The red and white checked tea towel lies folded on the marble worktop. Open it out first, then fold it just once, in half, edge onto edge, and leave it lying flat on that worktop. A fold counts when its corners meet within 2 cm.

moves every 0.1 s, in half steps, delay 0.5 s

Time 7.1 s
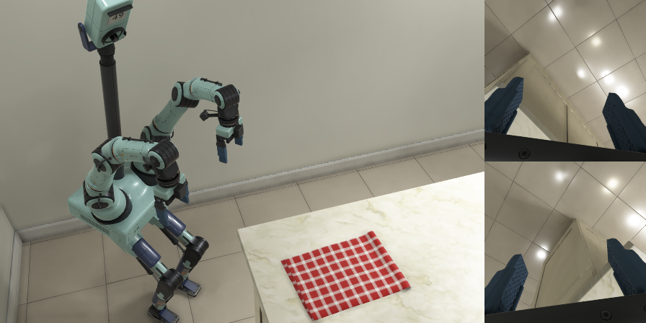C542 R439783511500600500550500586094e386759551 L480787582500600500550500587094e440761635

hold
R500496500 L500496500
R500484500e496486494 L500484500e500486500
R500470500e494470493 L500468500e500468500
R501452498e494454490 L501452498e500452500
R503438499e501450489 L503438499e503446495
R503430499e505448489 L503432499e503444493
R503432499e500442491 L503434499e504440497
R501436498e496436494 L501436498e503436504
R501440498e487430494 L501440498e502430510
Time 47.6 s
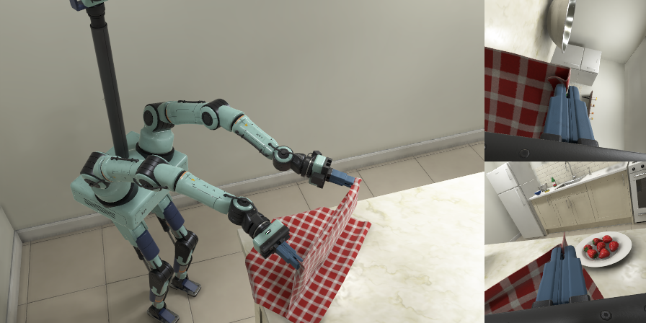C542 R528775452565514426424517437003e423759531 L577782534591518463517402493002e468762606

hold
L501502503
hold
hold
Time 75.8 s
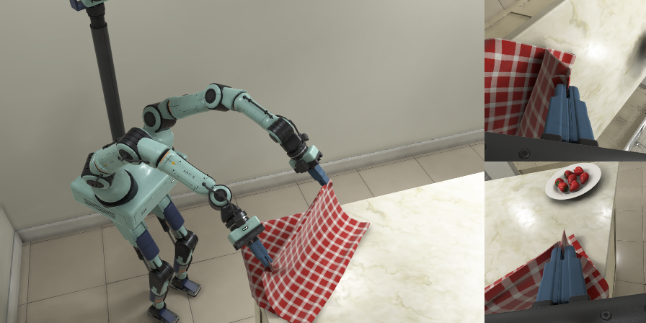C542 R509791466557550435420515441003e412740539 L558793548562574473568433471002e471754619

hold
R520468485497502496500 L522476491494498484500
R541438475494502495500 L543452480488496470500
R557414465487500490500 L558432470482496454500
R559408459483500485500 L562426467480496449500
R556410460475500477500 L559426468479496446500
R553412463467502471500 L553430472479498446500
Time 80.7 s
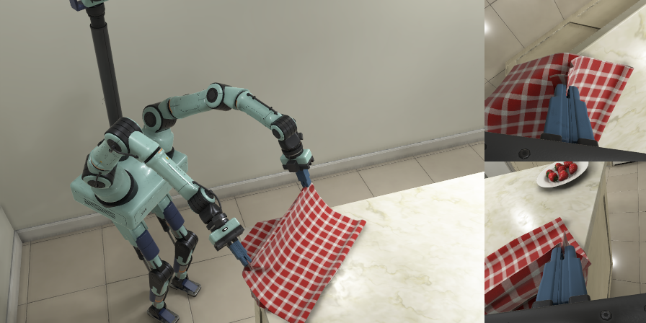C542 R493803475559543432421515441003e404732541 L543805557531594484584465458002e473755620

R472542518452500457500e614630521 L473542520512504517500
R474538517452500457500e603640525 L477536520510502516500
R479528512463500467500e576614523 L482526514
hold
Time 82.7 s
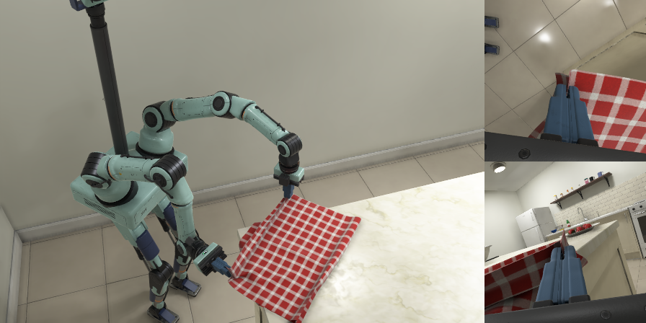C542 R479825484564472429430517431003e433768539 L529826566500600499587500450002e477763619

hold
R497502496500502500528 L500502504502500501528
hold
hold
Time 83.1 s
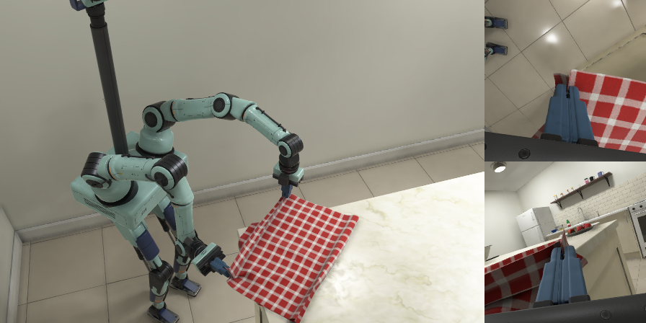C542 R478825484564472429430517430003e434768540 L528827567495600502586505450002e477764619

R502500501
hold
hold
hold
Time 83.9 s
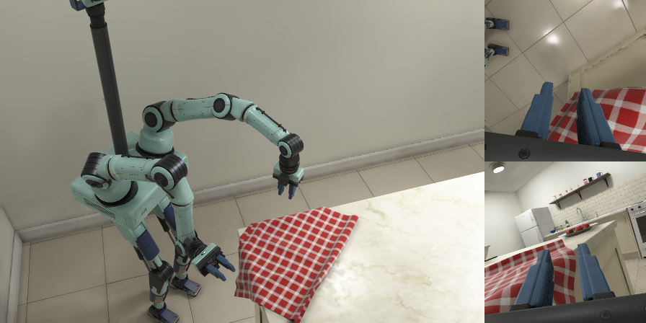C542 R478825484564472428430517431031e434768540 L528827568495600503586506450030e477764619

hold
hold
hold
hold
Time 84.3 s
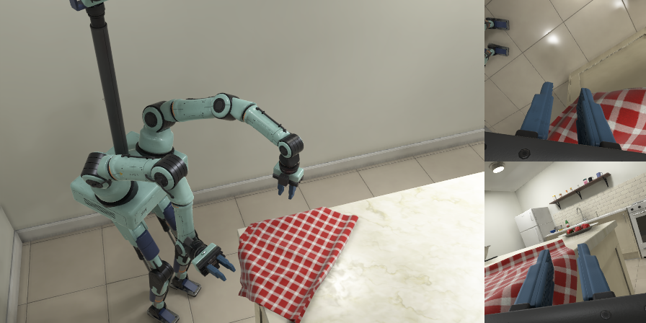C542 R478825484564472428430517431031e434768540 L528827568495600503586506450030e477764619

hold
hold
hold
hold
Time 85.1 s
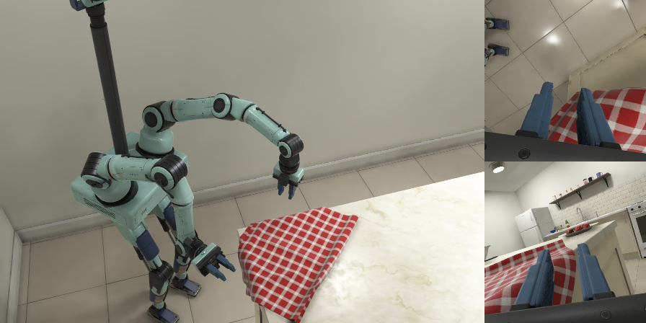C542 R478825484564472428430517431031e434768540 L528827568495600503586506450030e477764619

hold
hold
hold
hold
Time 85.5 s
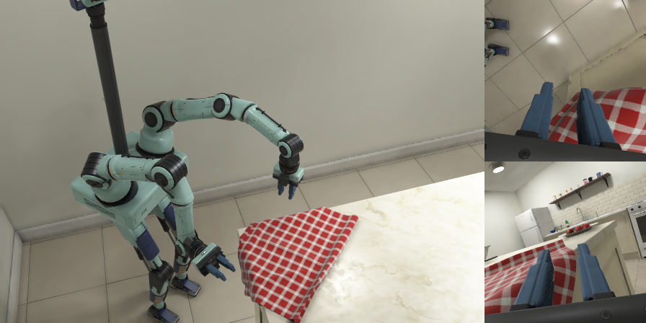C542 R478825484564472428430517431031e434768540 L528827568495600503586506450030e477764619

hold
hold
hold
R512470493520500518506e479426530 L501478498501502498506
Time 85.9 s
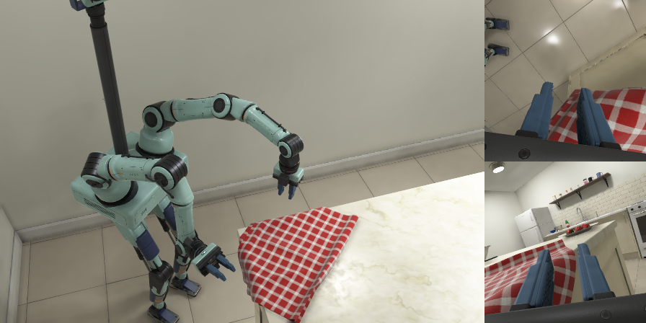C542 R478825484564472428430517431031e434768540 L528827568495600503586506450030e477764619

R524442487538500536514e442358543 L502456496500504496514
R538428489548498547500 L504446486502520487500
R542444500548496552505 L505454476503538479505
R545470508539492548500 L507474461506556469500
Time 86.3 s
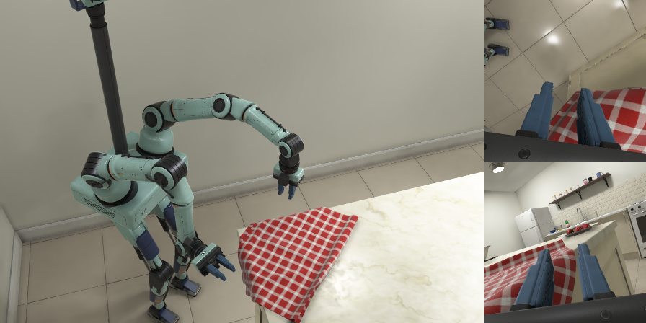C542 R478825484564472428430517431031e434768540 L528827568495600503586506450030e477764619

R547488513531488541505 L512488452506564465506
R545502517523488535500 L513496449507568461500
R545506517518488531505 L513500449505570461505
R545510517518488528500 L512502446506572459500e488474507
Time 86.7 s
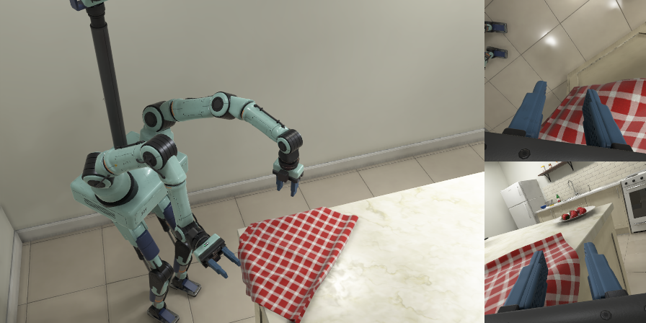C542 R482817482567498425427516434050e427752545 L528821567499600503584503445049e476763618

R543510516518488528506 L512502446505572461505e490476511
R542510518518486528500e496496500 L510502443505572461500e493480510
R542508518515486529505e499498497 L510500443505570461505
R542510518515486529500e504502500 L508500442505570461500
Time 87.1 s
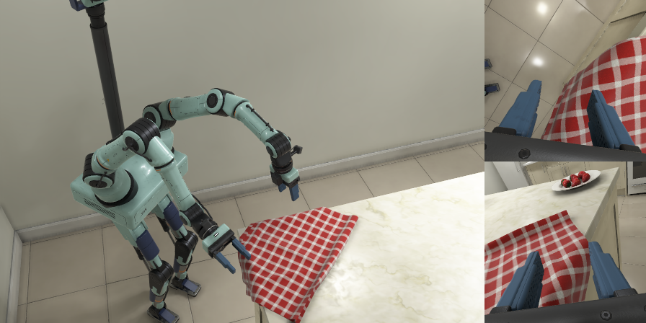C542 R490815484568526431427511432060e416738548 L530818559519598503559491419060e472758616

R542512518516488527505e516508512 L506500441505572461505
R542512518518488528500e529516527 L506500441505572461500
R542512520516488527504 L505504443505570461504
R542516518515488525500 L504510444506566463500
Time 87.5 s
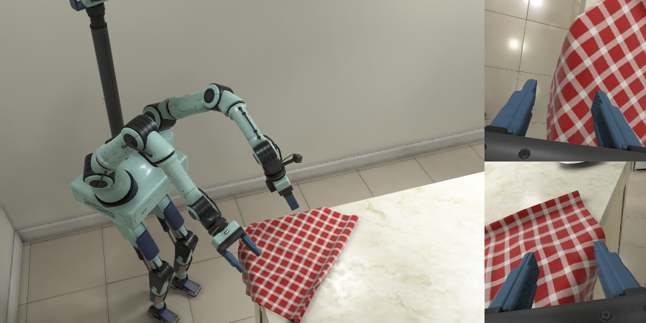C542 R497816487567543439431506428071e415736550 L532819551541591494519485403070e470754618

R538522518514488522500 L504520449505558467500
R530532512510492516500 L505530462503544475500
R518540504506496512500 L505538476502526486500
R511544501 L503544488501512494500
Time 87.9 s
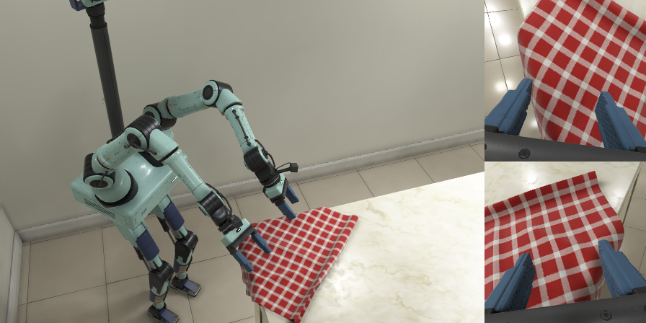C542 R504818489562559448435502424080e417737551 L533819541554581477476489404079e470751619

R506544496 L503542493
R504532497 L504530497
R505518498 L504516495
R519504489498500495500 L520504492496500494500
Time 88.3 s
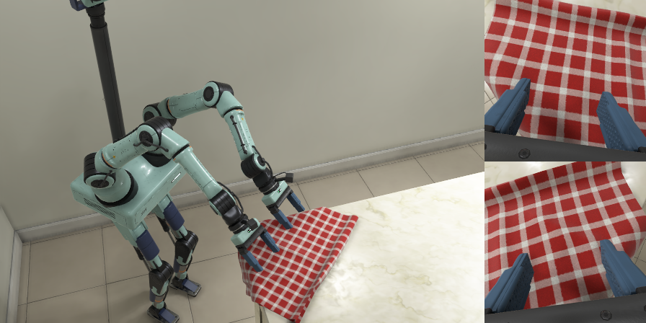C542 R510822492558569457440501420080e424742557 L534822533558572462446499416079e470752619

R534504479494500490500 L536502484494500490500
R548504470491500487500 L553502477492500485500
R554502466488500483500 L558502472490500484500
R555502464488500483500 L559502473488500483500
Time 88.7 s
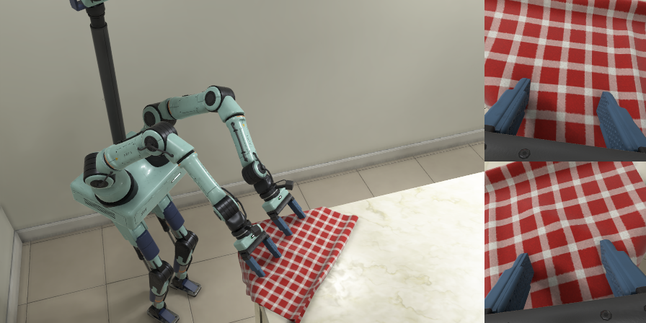C542 R511828491557570457440500420080e427747556 L534828532558571460443500418079e471755617

R555502464486500482500 L561502474486500482500
R556502462486500482500 L561502474487500481500
R556502462486500482500 L561502474487500481500
R554504461486500482500 L561502474489500481500
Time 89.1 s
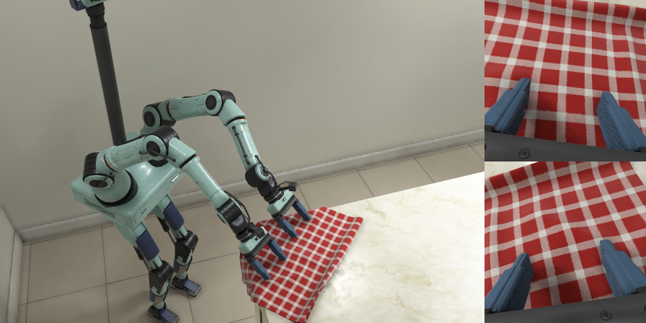C542 R516828488560566455440500420080e429750553 L540828529562566457443500418079e472758615

R553504463488500483500 L561502474490498484500
R553504463489500486500 L563502475491498487500
R550504464492500489500 L559502477492498489500
R537504473494500493500 L544502483494500493500
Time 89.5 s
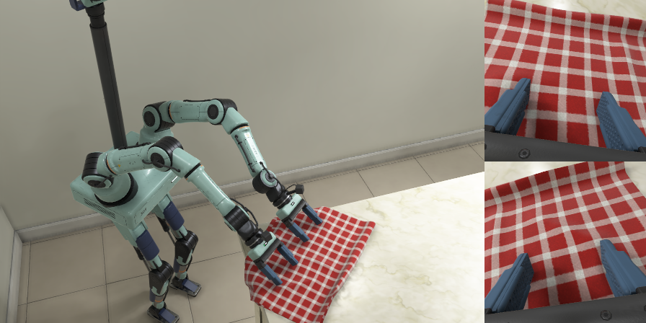C542 R525828483566556450440500420080e432757549 L549828525568556453443500418079e473764611

hold
L512504499499500497500
hold
hold
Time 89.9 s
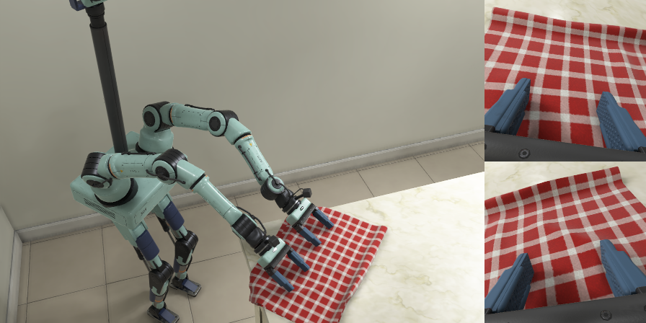C542 R533828477571547447440500420080e434766544 L558828520573547450443500418079e474773606

hold
hold
hold
hold
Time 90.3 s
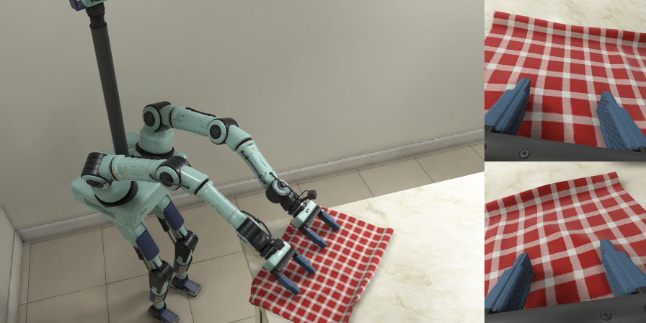C542 R537828475572544446440500420080e437773544 L562828518574544449443500418079e474780604

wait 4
R495488496506498507500 L492486507501492503500
R491474491509494513500 L483470512501484503500e495462506
R485472484508490515500 L465468517502470505500
R483478481506486510500 L450476521503456508500
R480494477506482507500 L441492523504446511500
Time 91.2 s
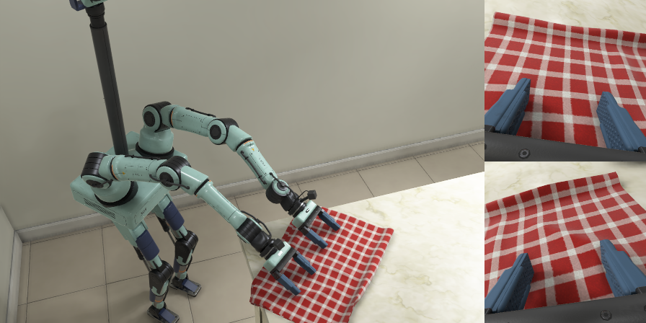C542 R537828475572544446440500420080e437773544 L562828518574544449443500418079e474780603

R480498473505480504500 L439500526504442511500
R483502474503480504500 L439506526504442511500
R484508477501482503500 L441514525504448511500
R490518484501486503500 L458524518503462508500
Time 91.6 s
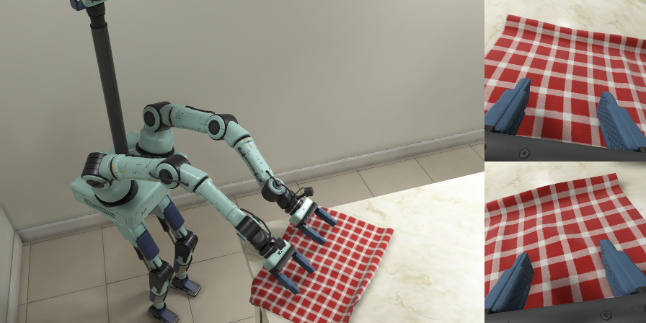C542 R536824474571550451443500418080e436771544 L559824520578545457452499412079e473775604

R494528488 L475532510502478505500
R498524495 L491526505
R499518502502500501500 L498516504501496503500
R495508511504506506500 L508506506502506510500
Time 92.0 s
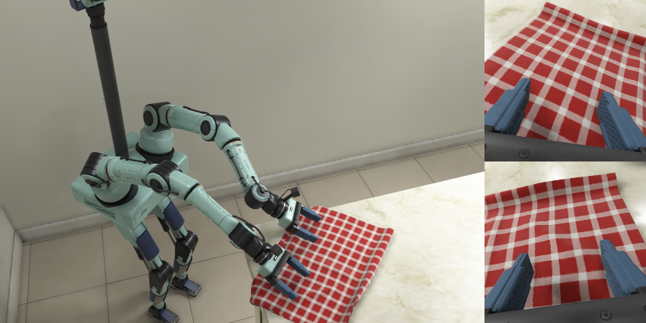C542 R533824469574553460452500412080e431769535 L550824524585550483481499402079e467772598

R489508519508514515500 L518506509503514517500
R487508527510520520500 L529504514501520521500
R485508531512522521500 L533504515502522519500
R484508530513524519500 L533504515502522514500
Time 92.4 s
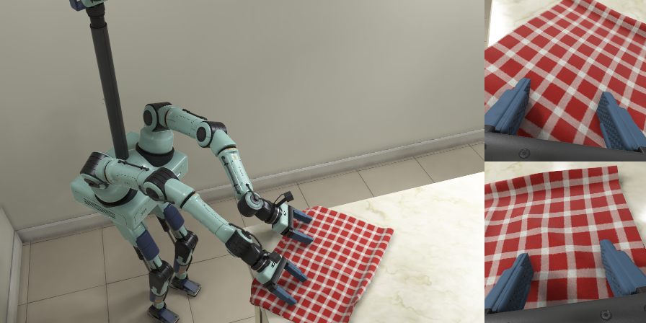C542 R532828468576554463456500410080e429772529 L546828526585553495494500400079e464775593

R482508529513524519500 L530504512503524512500
R484506530512524517500 L530504512502524510500
R485506533510524516500 L530504512501524507500
R485506533509526513500 L532504511502522505500
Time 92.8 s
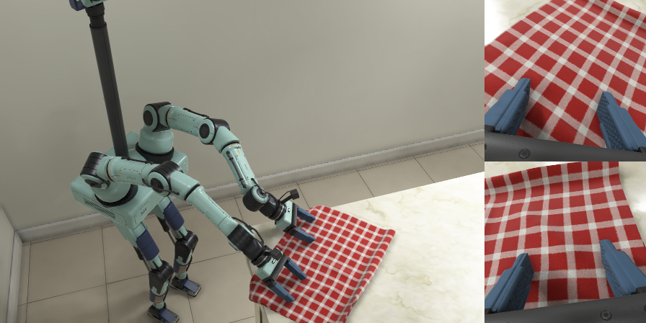C542 R530828470569560460450500413080e432770535 L548828527579560490487500401079e466774596

R485506533510526511500 L531504510501522503500
R486506533509524509500 L530504507500524500500
R487506532509522509500 L529502509498522499500
R491506524506516507500 L520502505499516497500
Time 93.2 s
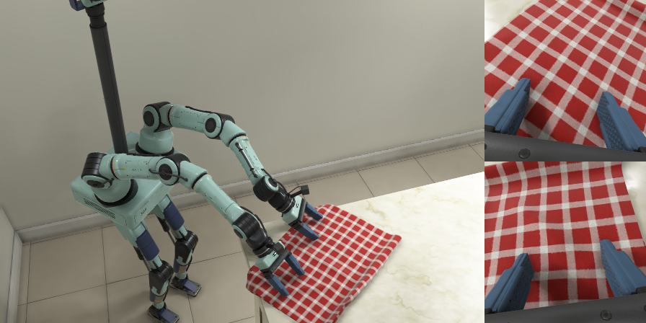C542 R527828475558569456440500420080e437770545 L553828529573565480474500403079e471773602

hold
L504504500500504500500
hold
R500504500502502501500
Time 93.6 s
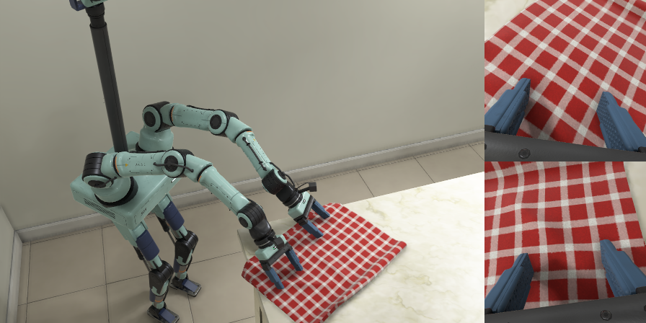C542 R525828480548574453430500429080e439771553 L557828531569566471462500408079e474774607

hold
R500504500
hold
R499506506502504501500 L506504501500504500500
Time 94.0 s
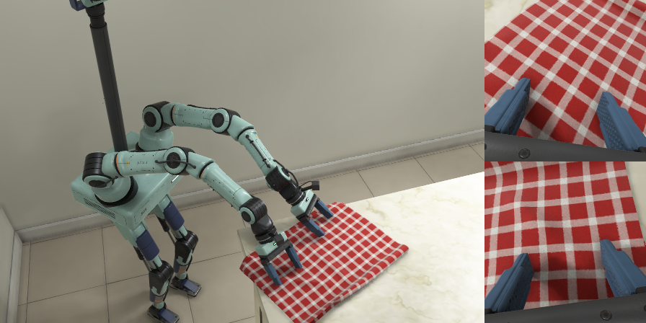C542 R524829482544576452426500433080e441772556 L559828531568566468457500410079e476774609

R494506517503512504500 L514504502499510497500
R492506527505518504500 L522504504498516495500
R490506535505522504500e512516539 L526502506496520494500
R491506538505522504500e512518541 L528502507494522493500
R491506538505524503500 L529502505495524491500
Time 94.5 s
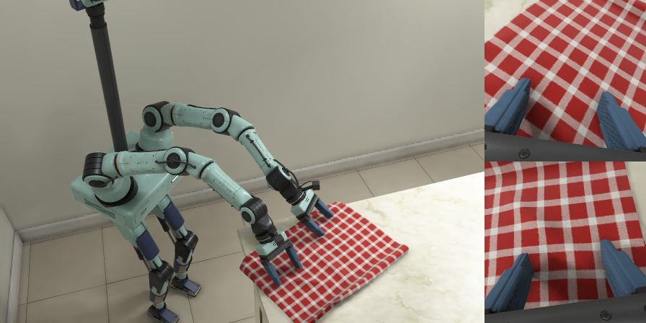C542 R524829482543576452426500433080e441772556 L559828531568566467457500410079e476774609

R493504539504524502500 L529502505494524490500
R493504539502524501500 L527502504491524487500
R493504539500524500500 L527502504489522486500
R495504539500524500500 L525502503487522485500
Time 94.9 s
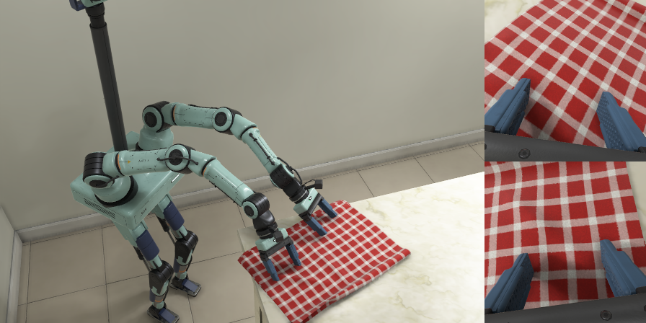C542 R523829486538578449420500440080e442773560 L562828532566564461449500414079e478775612

R495504539498524499500 L525502503485522484500
R496504540496524498500 L524502500483524481500
R497504534495520497500 L520502501484520483500
L513502502
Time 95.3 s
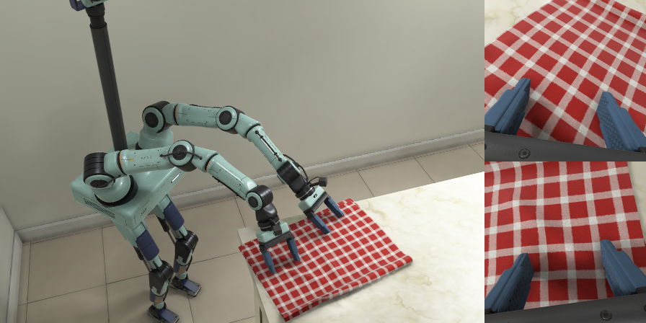C542 R522829492531578446413500451080e443775566 L567828533564558449438500421079e481778617

R499504511
hold
hold
hold
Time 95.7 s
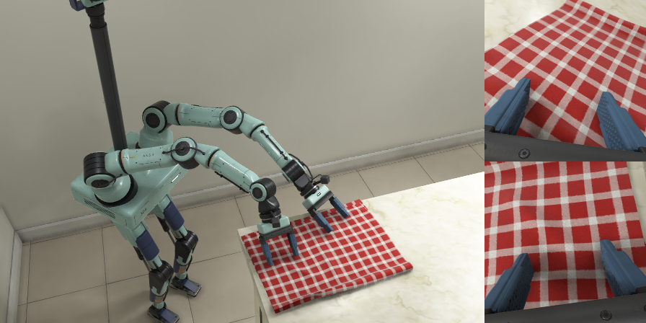C542 R521829498524577441407500463080e444777572 L571828533562547437429500430079e484782622

L498486504500498500500
L497468507502496501500
L495456524506488507500
L496456547509476513500e485416508
L498466565514466518500e480414510
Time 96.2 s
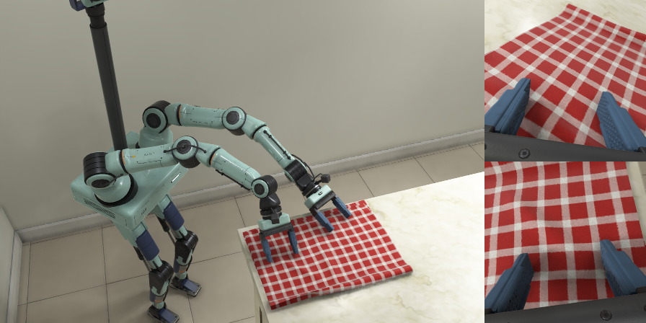C542 R521829500522576439406500466080e444779575 L572828533561543433426500433079e485785625

L499474577515460520500e480424510
L500478580517458521500e482440509
L497482576515458520500e485454508
L497488554511470514500e489472504
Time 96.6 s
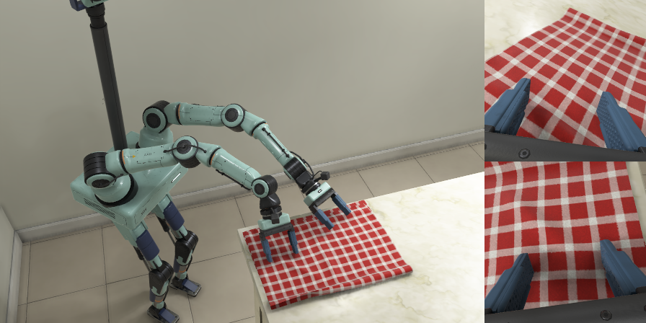C542 R521829500522576439406500466080e444779575 L571824534562544435427500431079e484780625

Le495486502
L499500511
hold
hold
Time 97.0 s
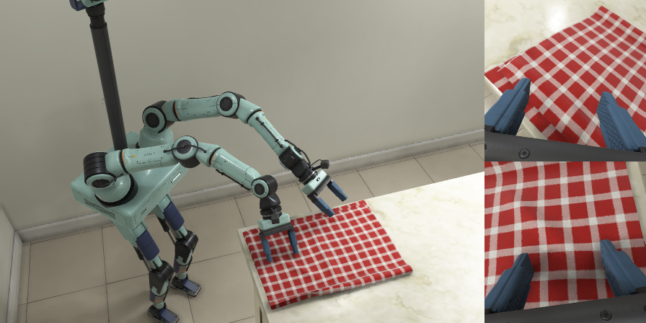C542 R521829500522576439406500466080e444779575 L571819546568555452443499418079e481767627

hold
L507508490499500497475
L516516481496502494460
L522524473495502491469
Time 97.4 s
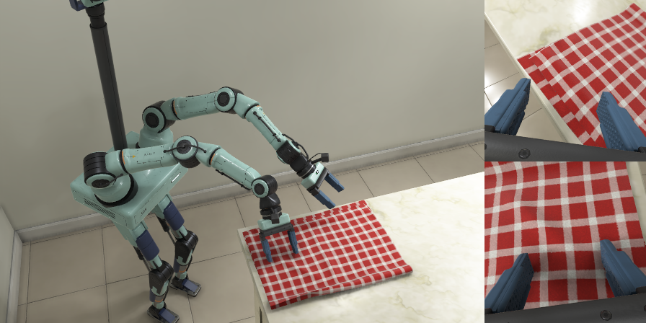C542 R521829500522576439406500466080e444779575 L570818553570561464454500411079e480764627

L524524472496502489468
L523526471496502489500
L522528473495502491495
L516528481494502493500
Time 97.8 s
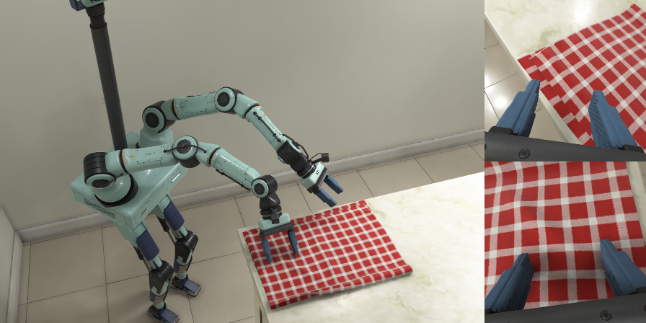C542 R521829500522576439406500466080e444779575 L571818552571561464454500411043e480764627

L512526488
L507526494
L506526496
L510520502499500497500
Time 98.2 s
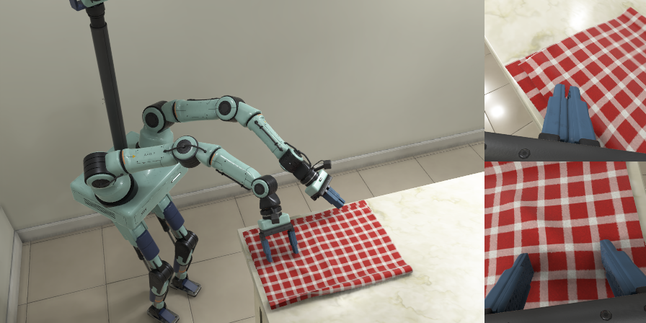C542 R521829500522576439406500466080e444779575 L575822548573556461453500412000e481770622

L515510510498500495500
L521504517498500495500
L524504520498500495500
L525504521498500495500
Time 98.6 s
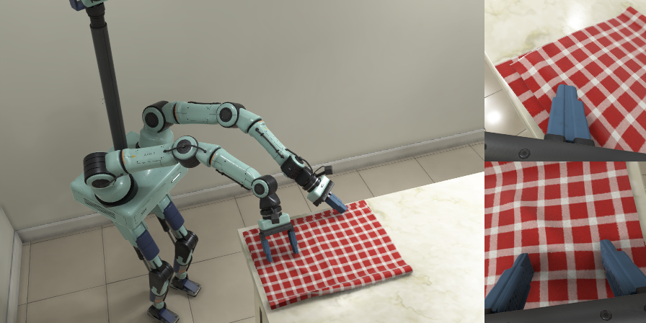C542 R521829500522576439406500466080e444779575 L576827546574553460452500412000e481775620

L525504518
L519504516499498497500
hold
hold
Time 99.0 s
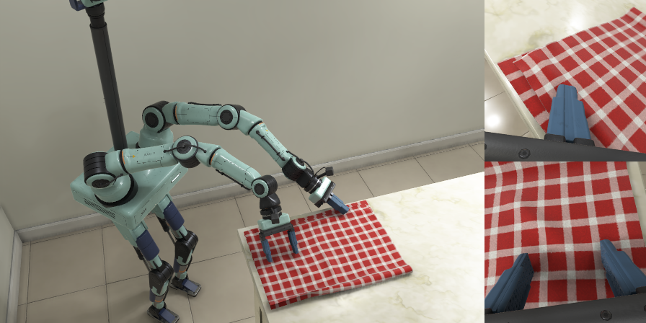C542 R521829500522576439406500466080e444779575 L579828547576551459452500412000e482776619

hold
hold
R498484499 L503496504
R495464502502502501500 L501490503
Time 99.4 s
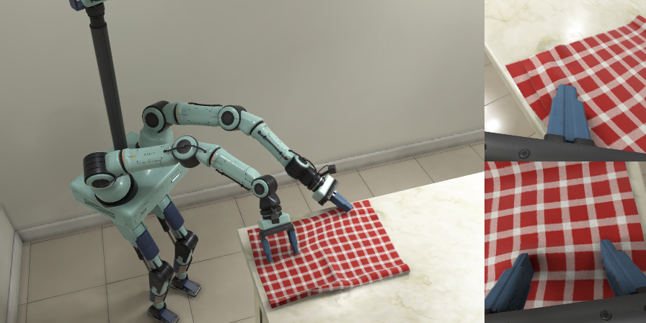C542 R521829501522576439406500466080e444779575 L582828549577549458452500412000e482778620

R484444510502500501500e491470523 L501484503
R470438526502498501500 L496478500
R443448546504496502500 L492478498
R422458562507494503500 L490480498
R404470576509494504500 L490482498501500503500
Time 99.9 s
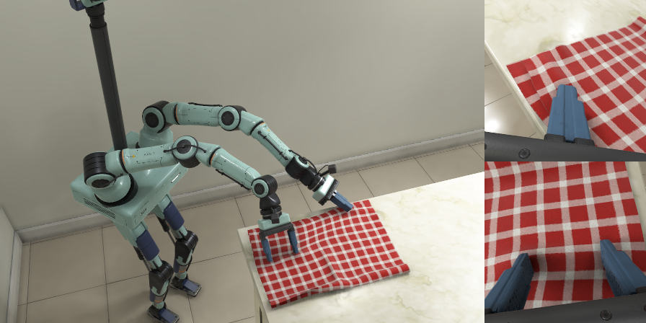C542 R521828501522577439406500466080e444778575 L582828549577549458453500412000e482778620

R396476579509494504500 L488484497503500504500
R394478583509494504500 L486486496502500505500
R392478582509492504500 L485486495502500505500
R394478583509492504500 L485486495502500505500
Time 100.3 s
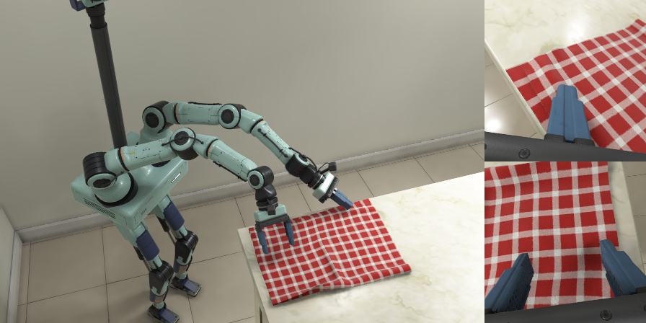C542 R517819504522577441406500465080e442772582 L582825550577549459453500412000e482776621

R400480576508494506500 L486486496
R427486556506496505500
L495496497501500503500
hold
